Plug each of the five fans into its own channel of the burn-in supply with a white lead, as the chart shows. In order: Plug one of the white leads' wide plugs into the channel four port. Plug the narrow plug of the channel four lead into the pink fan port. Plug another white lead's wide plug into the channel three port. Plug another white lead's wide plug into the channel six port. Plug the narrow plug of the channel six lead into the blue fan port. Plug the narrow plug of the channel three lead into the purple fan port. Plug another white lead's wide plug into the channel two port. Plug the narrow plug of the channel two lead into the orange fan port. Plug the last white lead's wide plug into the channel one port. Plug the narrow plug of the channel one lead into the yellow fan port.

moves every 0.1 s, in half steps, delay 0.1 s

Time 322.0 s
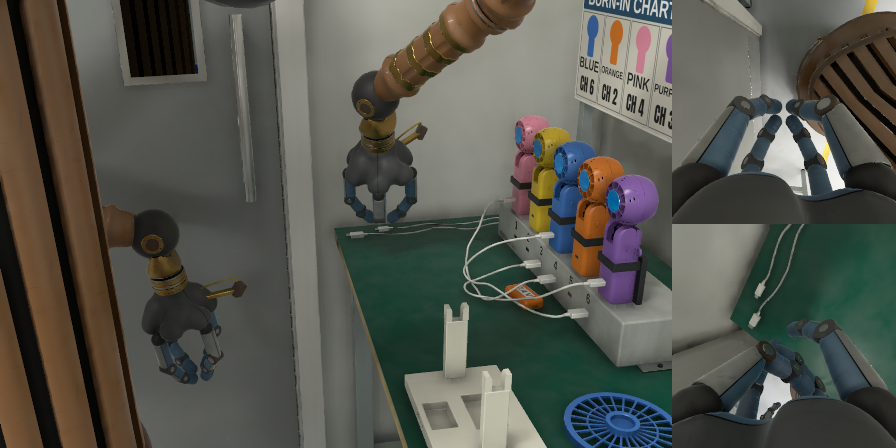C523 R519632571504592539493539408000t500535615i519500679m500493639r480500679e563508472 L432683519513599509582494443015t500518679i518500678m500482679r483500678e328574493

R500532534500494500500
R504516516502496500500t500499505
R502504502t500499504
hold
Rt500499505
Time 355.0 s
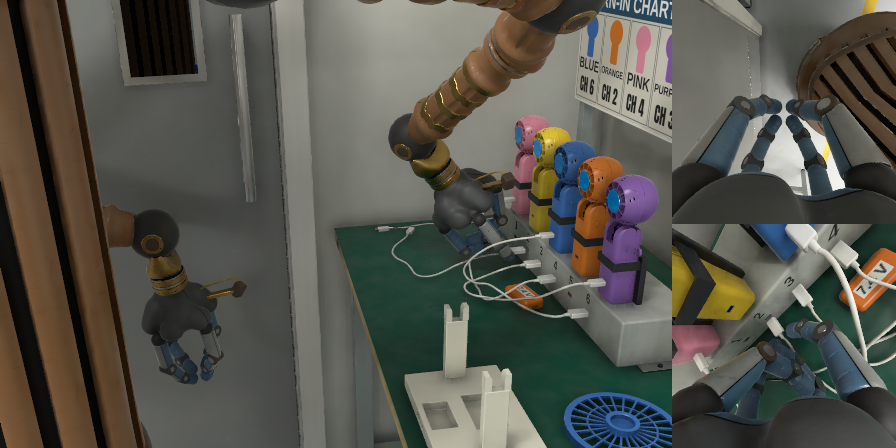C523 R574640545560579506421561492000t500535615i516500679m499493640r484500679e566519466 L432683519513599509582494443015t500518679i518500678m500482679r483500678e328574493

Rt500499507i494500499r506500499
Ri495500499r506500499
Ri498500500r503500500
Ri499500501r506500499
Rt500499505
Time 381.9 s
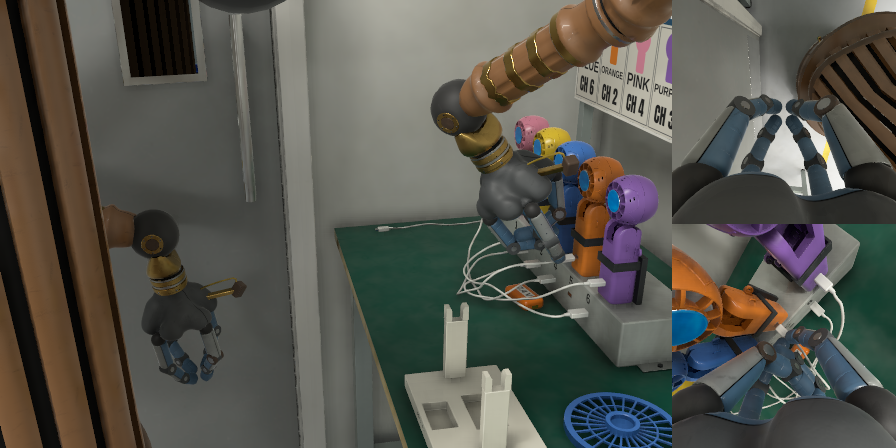C523 R584620501558582501418558498000t500534614i510507678m499492639r494505675e589505427 L432683519513599509582494443015t500518679i518500678m500482679r483500678e328575493

R506500497508500501500e503500488
R506498497510500501500t500500506e503496488
R506498499510500499500t500500507
R506500499504500500500
R508498499i487495492
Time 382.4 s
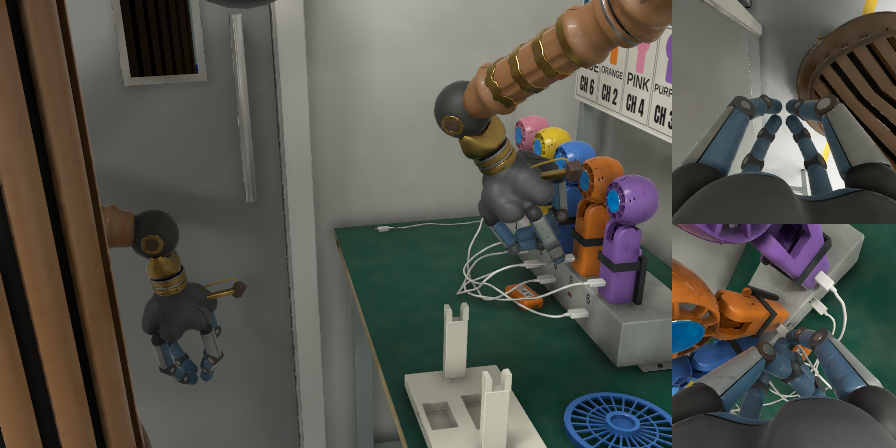C523 R585620501557582506418557502000t500535615i510508678m499493639r494505675e590504424 L432683519513599509582494443015t500518679i518500678m500482679r483500678e328574494

R506498499498500498500t500499505
hold
hold
hold
hold
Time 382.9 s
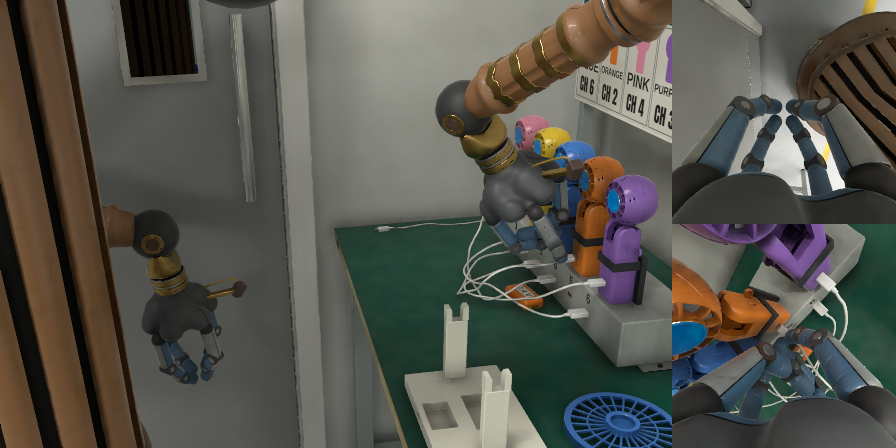C523 R585620501557582505418557501000t500535614i510506678m499493639r494503675e590504425 L432683519513599509582494443015t500518679i518500678m500482679r483500678e328574494

hold
Rt500500508i506500501r494500501
hold
hold
Rt500499505i506498501r494499501
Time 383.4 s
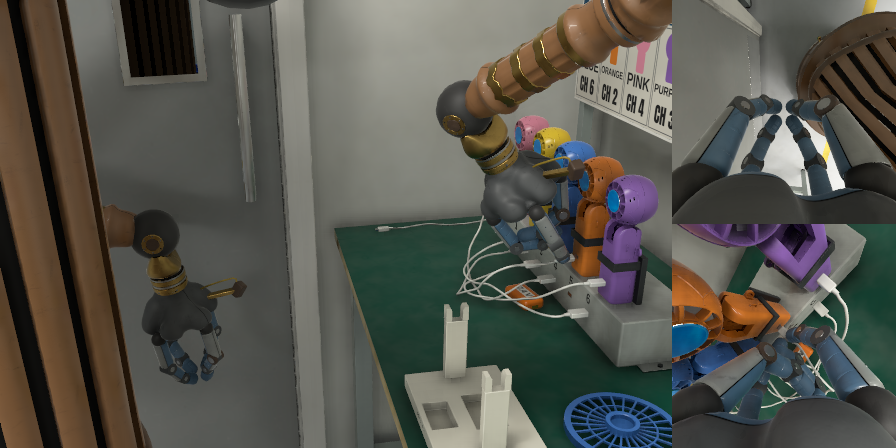C523 R586620501557582505418557501000t500535615i514505679m499493639r490503676e590504425 L432683519513599509582494443015t500518679i518500678m500482679r483500678e328574493

Ri506496501r494498501
Ri506496501r493498502
Ri506497500r492498502
Rt500499506i503498499r494499502
Rt500499507
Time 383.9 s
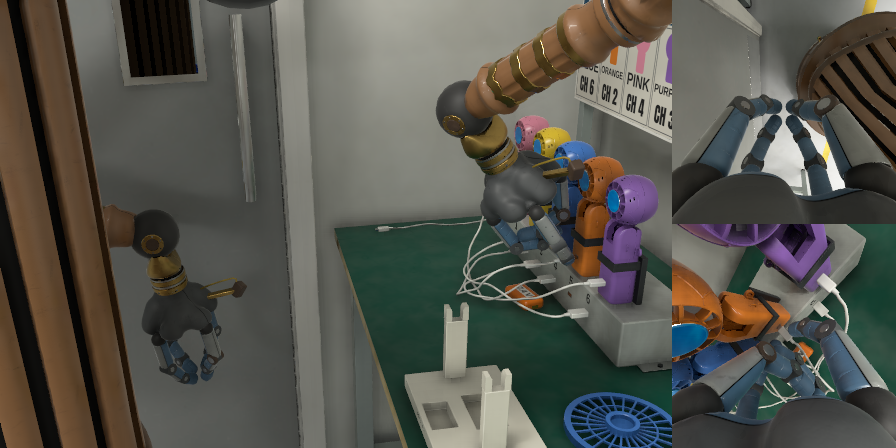C523 R585620501557582505418557501000t500535614i521501679m499493639r481500678e590504425 L432683519513599509582494443015t500518679i518500678m500482679r483500678e328574493

hold
hold
R494502497500496496500
R489504495497492492500t500499505
R487506495495490492500t500499504
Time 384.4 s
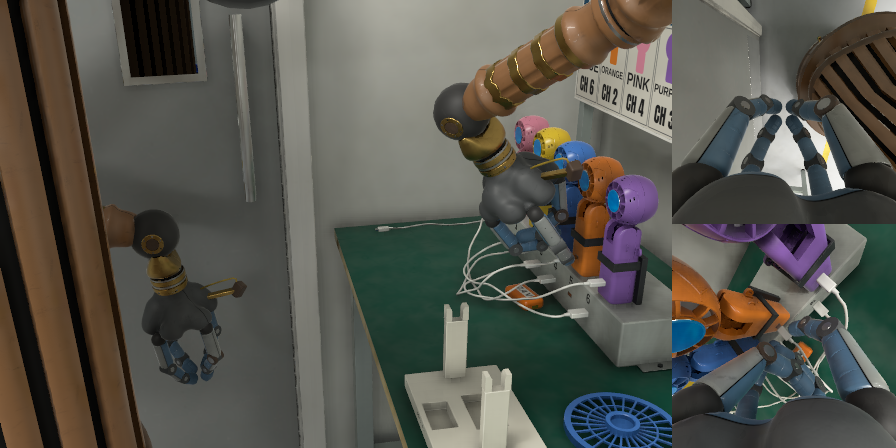C523 R585621501559581506419559499000t500535615i522500679m499493639r478500679e590504425 L432683519513599509582494443015t500518679i518500678m500482679r483500678e328574493

R487506495495490492500
R487506495497492492500t500499505
R489506495497494492500t500499506
R494502497498496496500t500500507
hold
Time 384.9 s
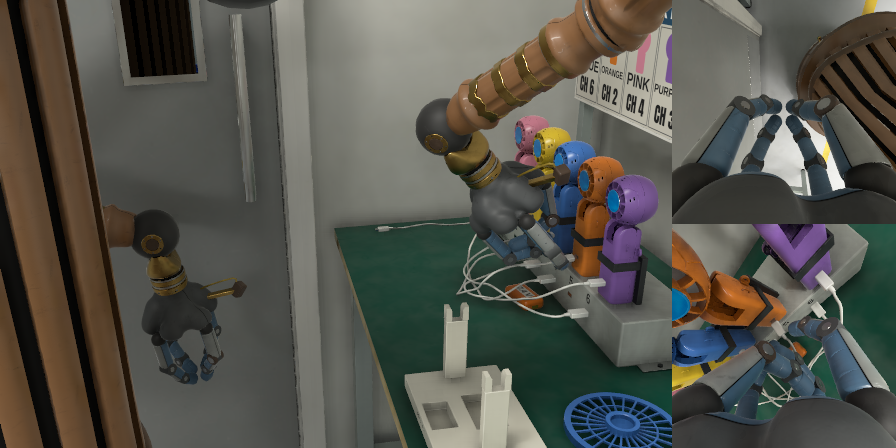C523 R582622501564577507424564490000t500535614i522500679m499492639r478500679e589505430 L432683519513599509582494443015t500518679i518500678m500482679r483500678e328574493

hold
R500506498501502494500
R500512500503504488500t500499505
R498512500502506486500
R498510500501506488500
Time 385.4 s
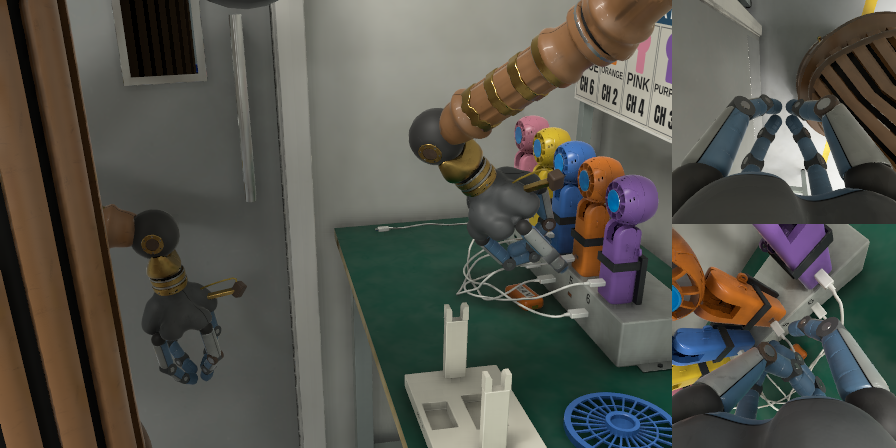C523 R582624501568573507427568492000t500535615i522500679m499493639r478500679e588508432 L432683519513599509582494443015t500518679i518500678m500482679r483500678e328574493

R498504500501502492500
Rt500499506
hold
R500500498t500500507
R500500498i494500500r506500500
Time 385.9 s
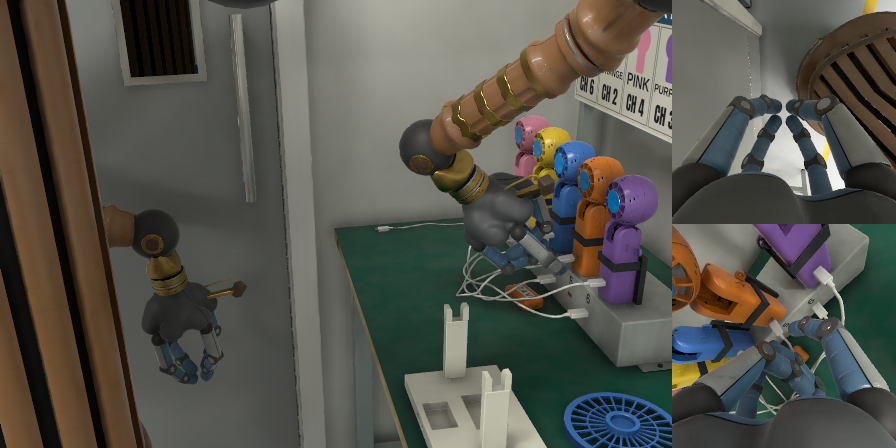C523 R582625501571570506430572494000t500535614i522500679m499492639r478500679e586511436 L432683519513599509582494443015t500518679i518500678m500482679r483500678e328574493

hold
Rt500499505i494500500r506500500
Ri494500499r506500499
Ri494500499r506500499
Ri494500499r506500499
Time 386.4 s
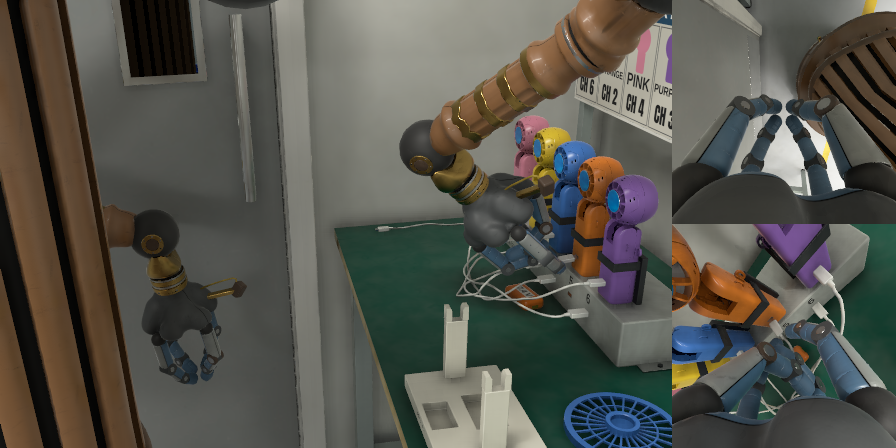C523 R582625501571570506430572494000t500535615i515500679m499493639r485500679e586511436 L432683519513599509582494443015t500518679i518500678m500482679r483500678e328574493

Rt500499506i494500499
Rt500499507i497500501r502500501
Rr504499499
Ri496499500r506499499
Rr507498498
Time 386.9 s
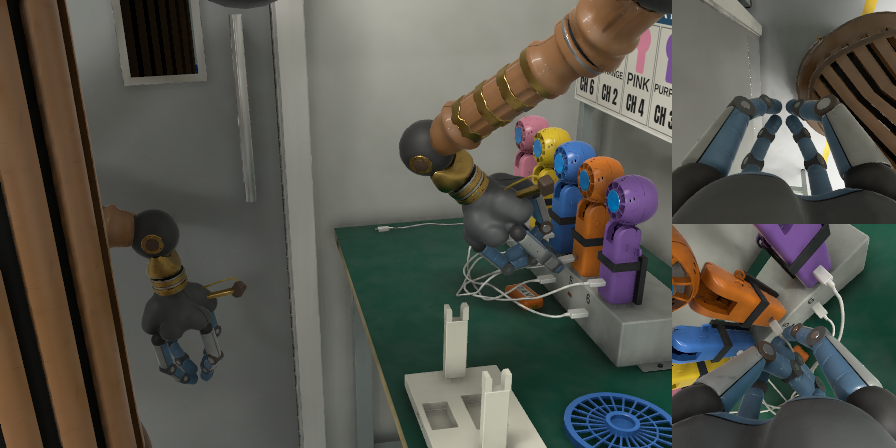C523 R582625501571570506430572494000t500535615i511501680m499493639r489501680e586511436 L432683519513599509582494443015t500518679i518500678m500482679r483500678e328574493

Rt500499505i495498498r508498497
Rt500499504i495498496r508497495
Ri497497497r505497496
R502494496499498506500t500499505i499497498r502497498
R501488494498496514500
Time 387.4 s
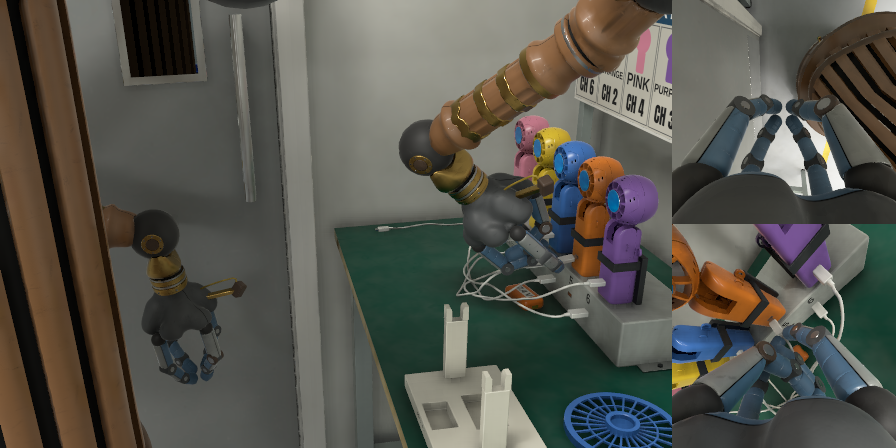C523 R582625501571570506430571494000t500535614i511499680m499492639r490499679e586511436 L432683519513599509582494443015t500518679i518500678m500482679r483500678e328574493

R501486494498496518500
R502486496500496516500t500500507i497502499r501501499
R502490496499496510500i495503499r501503499
R500496498500498504500i494504498r502504498
Rt500499505i493504497r504502497
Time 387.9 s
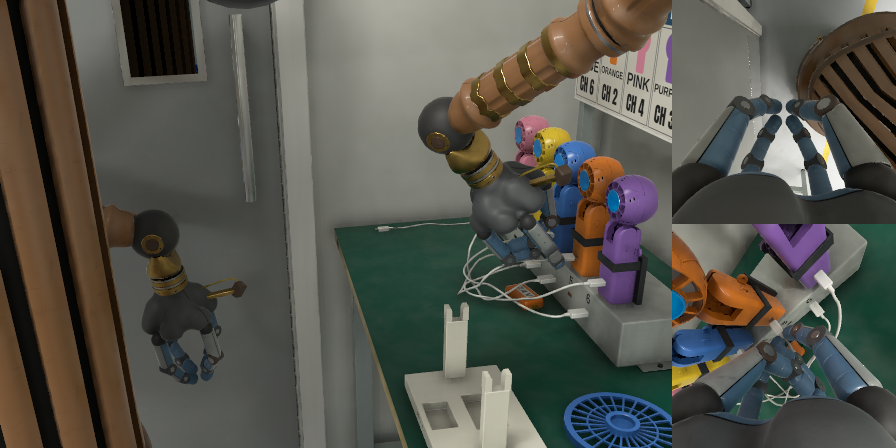C523 R582623500562578507422562490000t500535615i511501680m499493639r488501680e589506429 L432683519513599509582494443015t500518679i518500678m500482679r483500678e328574494

Ri493502496r506501496
Ri493499496r508498496
Ri494496496r509496496
Rt500499506i496494497r508494498
Rt500499507i497494497r507493498
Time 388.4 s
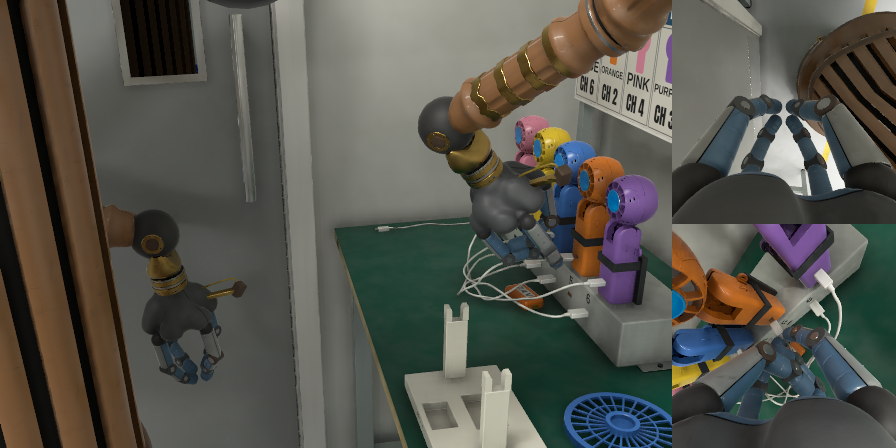C523 R582623501561579508422562490000t500535614i510501679m499493639r489500679e589506429 L432683519513599509582494443015t500518679i518500678m500482679r483500678e328574493

hold
hold
hold
hold
R504498498498500498500
R506498499496500498500
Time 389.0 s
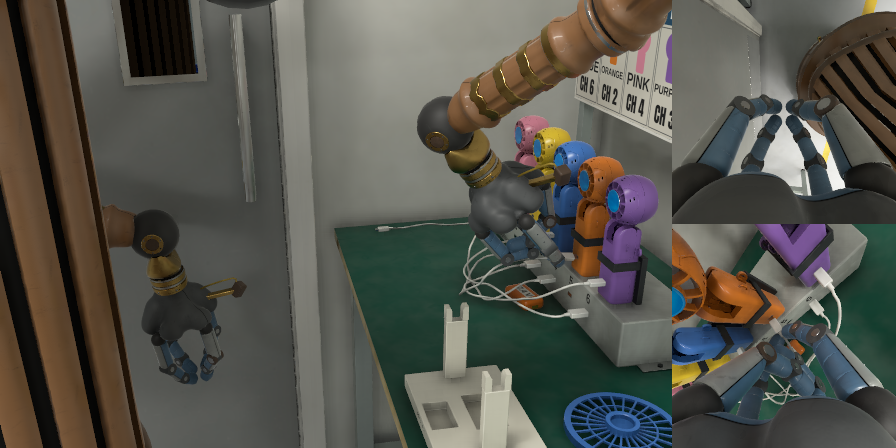C523 R581623501561579508422562490000t500535615i512497679m499493639r491497679e589506429 L432683519513599509582494443015t500518679i518500678m500482679r483500678e328574493

R506498501488500497500
R506498501482502498500
R506498501477502496500
R506498501477500496500
R506498503477500496500e481494546
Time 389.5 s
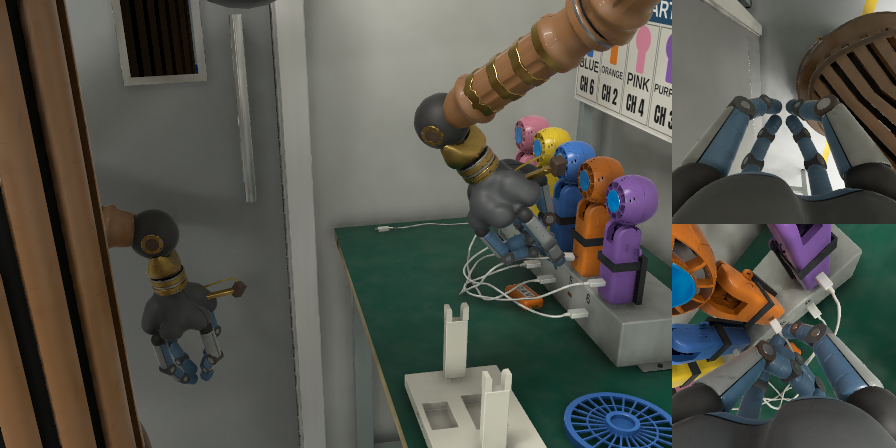C523 R582622501562578497423561482000t500535615i512497679m499493639r491497679e587505436 L432683519513599509582494443015t500518679i518500678m500482679r483500678e328574493

R506498501477502496500
R506498501479502496500t500499505i497504499r499504499
R506500499486500498500t500499504i495506499r495506501
R506500497492500499500i494507499r494507501
R504500498t500499505r496504500
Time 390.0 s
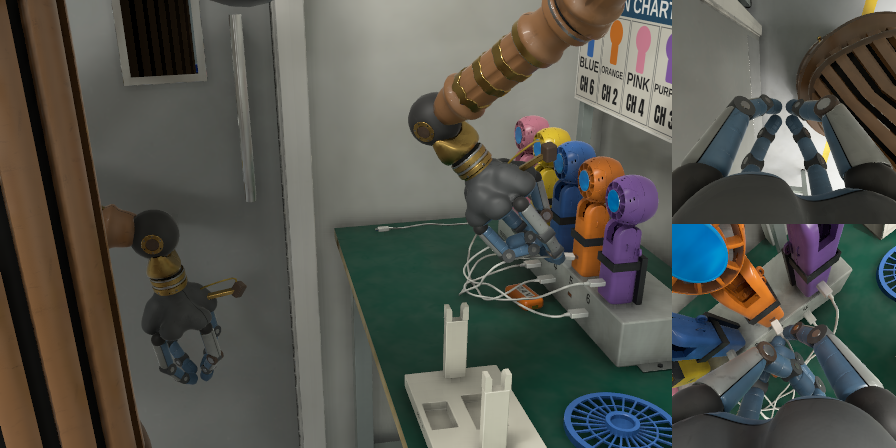C523 R582622501564575483424559471000t500535615i511501679m499493639r489501679e582505445 L432683519513599509582494443015t500518679i518500678m500482679r483500678e328574493

Rt500500506i494500498r500500499
Rt500500507i496494498r505495497
hold
hold
Ri506495501r506496499
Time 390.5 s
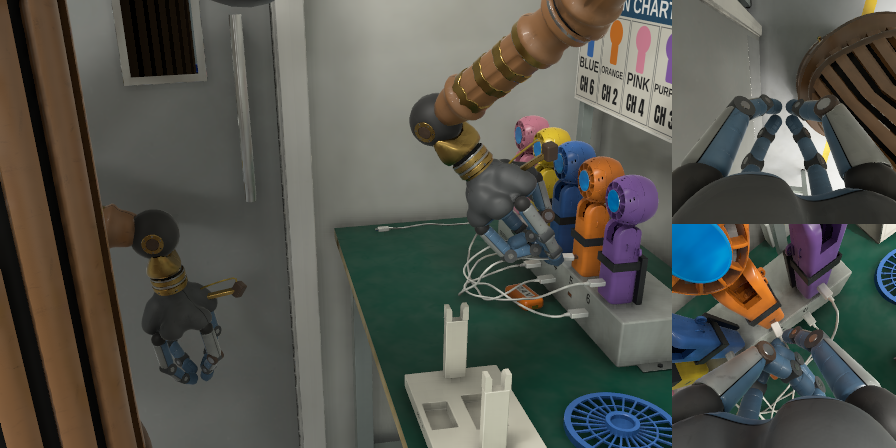C523 R582622501564574482424558470000t500535615i507502679m499493639r485502680e582505446 L432683519513599509582494443015t500518679i518500678m500482679r483500678e328574493

Rt500499505i506494501r506496499
Ri506493501r506495499
Ri504494500r507496498
Ri501496500r506497498
Rt500499506i497498500r505499498
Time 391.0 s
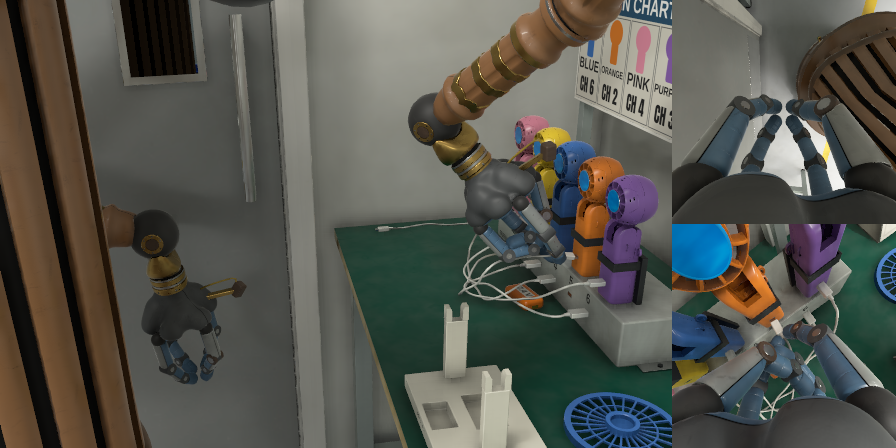C523 R582622502564574482424558470000t500535615i513498679m499493639r491499679e582505446 L432683519513599509582494443015t500518679i518500678m500482679r483500678e328574493

hold
hold
hold
R508498495
R507498493
